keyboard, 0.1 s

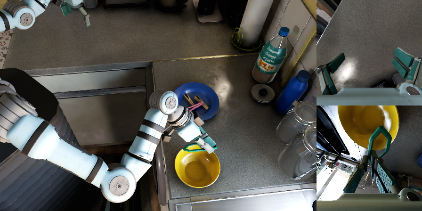R 163 770 381, 62 76 -20, -12 34 93, 7. L -349 771 999, 0 100 0, -78 0 62, 120. Camera 891, 1 82 57, 100 -1 0

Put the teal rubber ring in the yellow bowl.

R> a2 f11 s10 k1 x1
